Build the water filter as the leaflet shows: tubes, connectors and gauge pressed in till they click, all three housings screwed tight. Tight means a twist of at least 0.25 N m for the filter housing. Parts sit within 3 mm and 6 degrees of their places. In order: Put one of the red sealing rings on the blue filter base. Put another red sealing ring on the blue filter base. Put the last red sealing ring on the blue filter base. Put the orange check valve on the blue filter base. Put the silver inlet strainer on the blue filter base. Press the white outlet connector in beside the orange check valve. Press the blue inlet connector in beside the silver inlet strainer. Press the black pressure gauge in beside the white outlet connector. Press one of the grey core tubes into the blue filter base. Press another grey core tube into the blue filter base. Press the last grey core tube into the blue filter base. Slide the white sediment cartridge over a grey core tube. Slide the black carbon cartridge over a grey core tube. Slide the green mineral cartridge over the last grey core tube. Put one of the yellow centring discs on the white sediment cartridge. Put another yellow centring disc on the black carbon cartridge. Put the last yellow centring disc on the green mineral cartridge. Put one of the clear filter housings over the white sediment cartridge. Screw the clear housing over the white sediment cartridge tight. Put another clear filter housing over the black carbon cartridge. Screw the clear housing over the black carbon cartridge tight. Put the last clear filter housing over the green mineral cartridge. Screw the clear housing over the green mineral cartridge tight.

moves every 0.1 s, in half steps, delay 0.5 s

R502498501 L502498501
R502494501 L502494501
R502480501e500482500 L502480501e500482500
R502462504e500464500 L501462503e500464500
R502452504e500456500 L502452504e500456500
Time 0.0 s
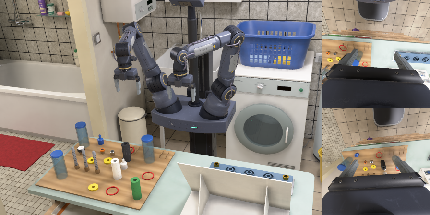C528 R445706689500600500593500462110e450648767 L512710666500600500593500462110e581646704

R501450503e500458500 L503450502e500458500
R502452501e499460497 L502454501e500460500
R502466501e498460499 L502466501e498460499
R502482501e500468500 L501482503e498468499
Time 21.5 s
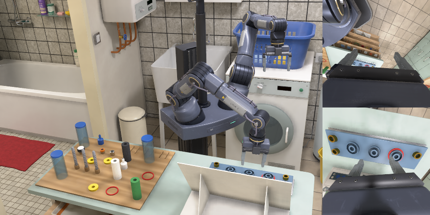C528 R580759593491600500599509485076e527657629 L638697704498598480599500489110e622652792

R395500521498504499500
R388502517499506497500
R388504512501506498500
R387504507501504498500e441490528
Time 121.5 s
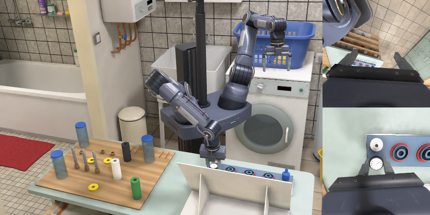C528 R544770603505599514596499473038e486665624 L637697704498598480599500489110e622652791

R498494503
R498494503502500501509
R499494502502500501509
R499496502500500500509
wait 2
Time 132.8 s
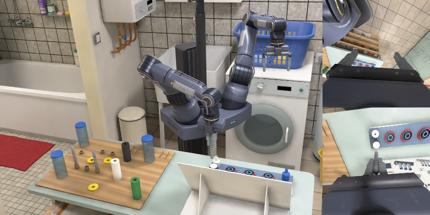C528 R548735597500600501593500463014e482655634 L637697704498598480599500489110e622652791

R603518480
R604518478
R595520480
R586528483e586550490
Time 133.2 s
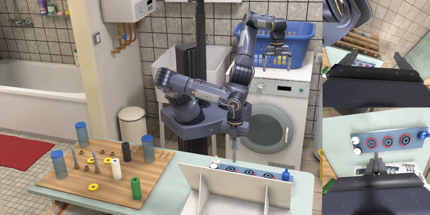C528 R572738592500600501593501463014e501665621 L638697704498598480599500489110e622652791

R558530488
R528528494
R504520498
R496510499
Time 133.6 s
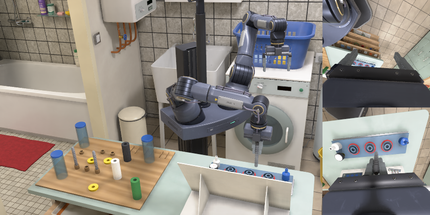C528 R595743588500600501593501463014e523674616 L638697704498598480599500489110e622652792

R496502499
hold
hold
hold
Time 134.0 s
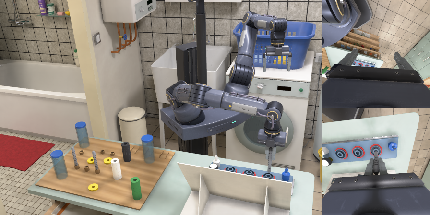C528 R603749586500600500593500463014e531680616 L638697704498598480599500489110e622652792

hold
R494500501
hold
R496498502
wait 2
R499504502
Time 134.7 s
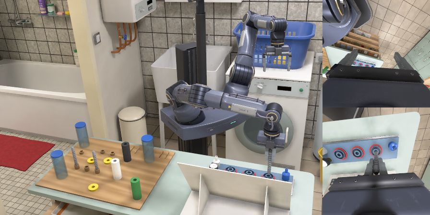C528 R603750586500600500593500463014e531680615 L638697704498598480599500489110e622652792

R498510503
R498516503
R496518502
R497516501
R499512502
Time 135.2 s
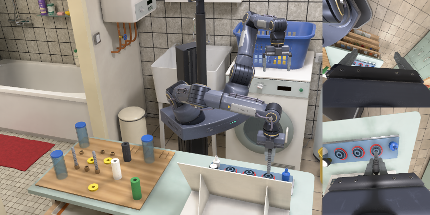C528 R602750586500600500593500463014e530680615 L638697704498598480599500489110e622652792

R499506502
hold
hold
R496504502
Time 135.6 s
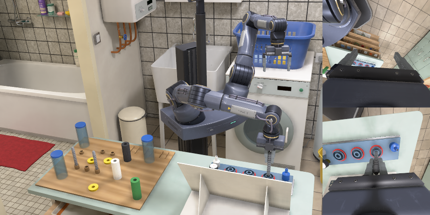C528 R602753586500600500593500463014e530681615 L638697704498598480599500489110e622652792

R496510502
R497512501
R499512502
hold
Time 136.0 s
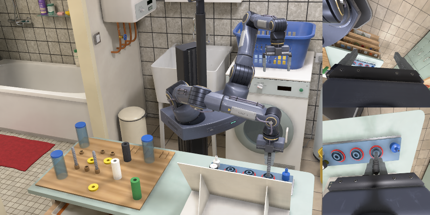C528 R602755586500600500593500463014e530682614 L638697704498598480599500489110e622652792

R496506502
hold
hold
R498502503500500500509
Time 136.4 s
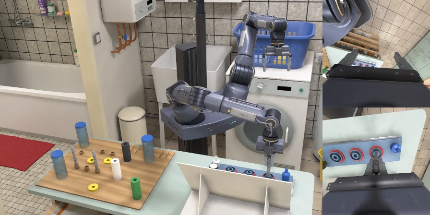C528 R602757586500600500593500463014e531683614 L638697704498598480599500489110e622652792

R498500503
R498496503
R497494505
R497494505500500500509
R498494503500500500509
R498494503500500500509
R498494503500500500509
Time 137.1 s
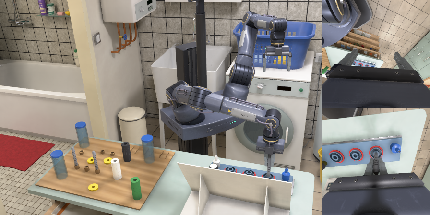C528 R602757586500600500593500463014e531683614 L638697704498598480599500489110e622652791

R498494503500500500509
hold
R498494503500500500516
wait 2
R499498502
hold
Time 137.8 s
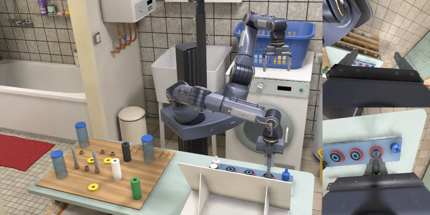C528 R602757586500600500593500463014e531682614 L638697704498598480599500489110e622652792

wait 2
R497484501
R497464501
R499436502e498482506
R499416502
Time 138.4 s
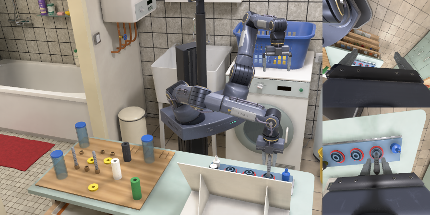C528 R602756586500600500593500463030e531682614 L638697704498598480599500489110e622652792

R481414504
R459426511
R431448514
R406468514e410462509
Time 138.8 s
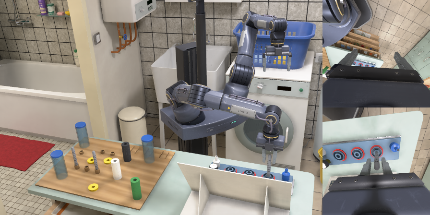C528 R602751586500600500593500463030e530680615 L638697704498598480599500489110e622652792

R395488517
R388500519
R390504520
R391504523e408470537
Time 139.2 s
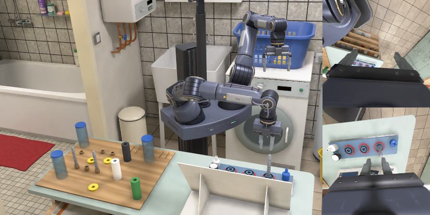C528 R594733588500600500593500463030e521670618 L638697704498598480599500489110e622652792

R392504524e413472543
R392504524e421470553
R395504521e431468560
R396504519e438468564
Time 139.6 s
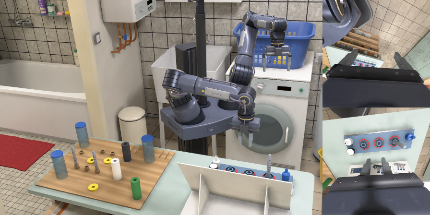C528 R574732591500600500593499463030e505664621 L637697704498598480599500489110e622652791

R393504520e446468570
R393506520e457468575
R390504520e468466580
R391500519e480464580
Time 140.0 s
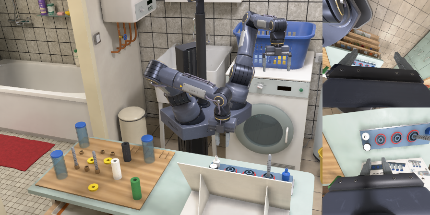C528 R547733596501600500593499463030e482655635 L637697704498598480599500489110e622652791

R394500518
R394502518
R393502520
R393500520
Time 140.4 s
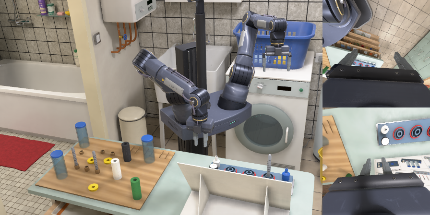C528 R523735600500600500593500463030e472647652 L637697704498598480599500489110e622652791

R393502523
R393504523
R393504523
R393502520
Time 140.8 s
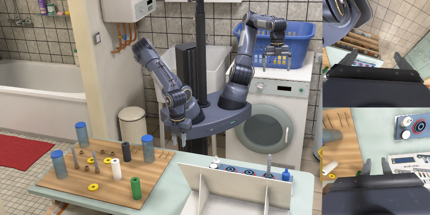C528 R503735604501600500593499463030e472641664 L637697704498598480599500489110e622652791

R394506518
R396508519
R395506521
R396504522e464516503
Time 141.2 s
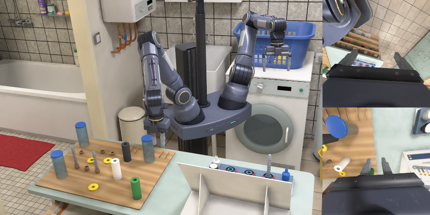C528 R480736608501600500593499462030e478636674 L637697704498598480599500489110e622652791

R397504520
R396506522
R396506522
R396506522
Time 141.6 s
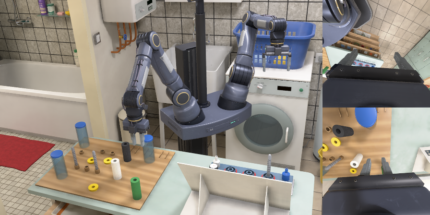C528 R456737612501600500593499463030e477636675 L637697704498598480599500489110e622652791

R397506520
R398508519
R410516517
R427524516e452540504
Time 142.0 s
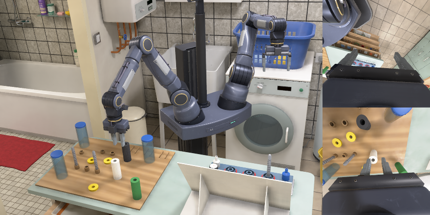C528 R433738617501600500593499463030e468640675 L637697704498598480599500489110e622652791

R457526510e466530504
R483524503
R498516499
R501508498
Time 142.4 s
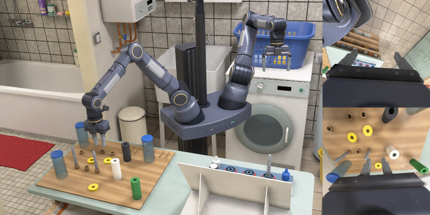C528 R408741621501600500593499463030e454650675 L637697704498598480599500489110e622652791

hold
hold
hold
hold
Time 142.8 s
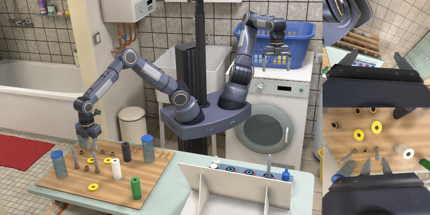C528 R402746622501600500593500463030e449655675 L637697704498598480599500489110e622652791

hold
R506500502
hold
R503498499
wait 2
R502508501
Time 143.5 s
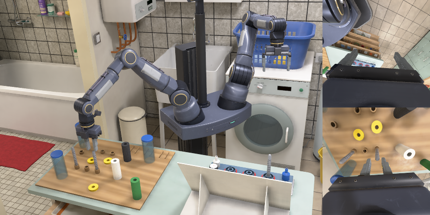C528 R402747622500600500593500463030e449655675 L637697704498598480599500489110e622652791

R500518500
R500536500
R502550501
R502554501
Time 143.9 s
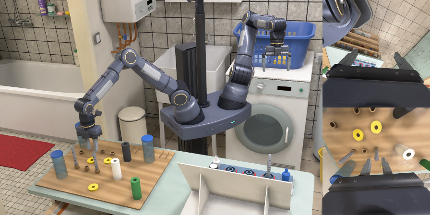C528 R402747622500600500593500463030e449655675 L637697704498598480599500489110e622652791

R503546499
R502534501
R502518501
R502508501
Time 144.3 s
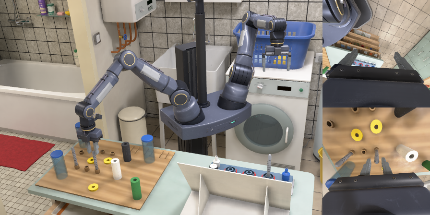C528 R402755622500600500593500463030e447658674 L637697704498598480599500489110e622652791

hold
hold
hold
R502498501500500500477
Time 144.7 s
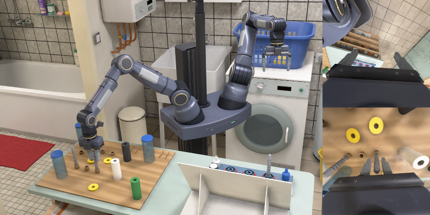C528 R402762622500600500593500462030e444661673 L637697704498598480599500489110e622652791

hold
hold
hold
hold
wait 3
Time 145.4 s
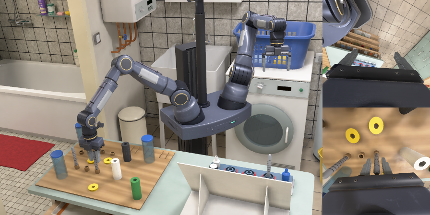C528 R403763622500600500593500463030e444661673 L637697704498598480599500489110e622652791

R500490500
R500476500
R500450500e514480512
R504420501e526466515
R519406501
R541406496
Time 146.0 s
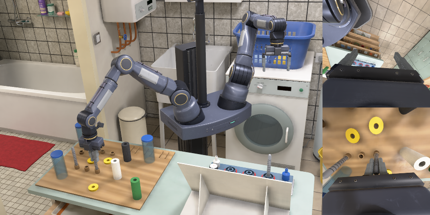C528 R403763622500600500593500463014e444661673 L637697704498598480599500489110e622652791

R564418490
R582440485
R596464482
R606484482
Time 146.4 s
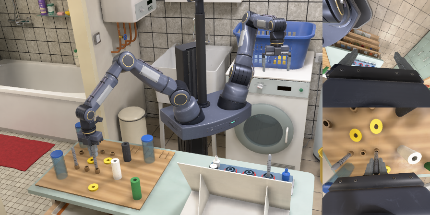C528 R403750622500600500593500463014e450654675 L637697704498598480599500489110e622652791

R608496483
R605502483
R606504482
R606504482
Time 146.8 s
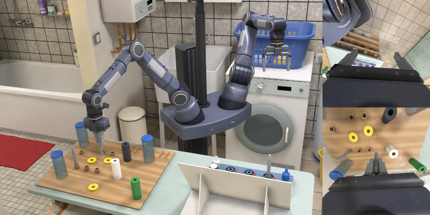C528 R415735620500600500593500462014e461645676 L637697704498598480599500489110e622652791

R609504484
R610506487
R611506485
R605508483
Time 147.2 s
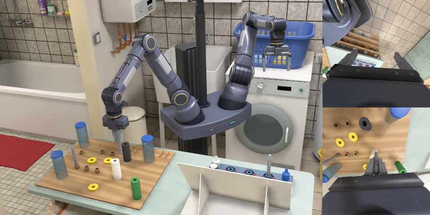C528 R442734616500600500593500462014e476636675 L637697704498598480599500489110e622652791

R605508483
R605506483
R605504483
R609506484
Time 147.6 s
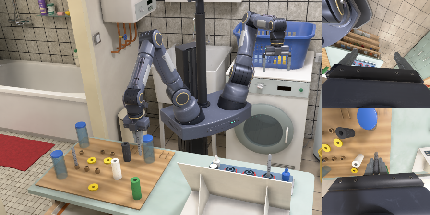C528 R463735613500600500593500462014e481634676 L637697704498598480599500489110e622652791

R607506485e459534446
R606506482
R603504482
R607502485
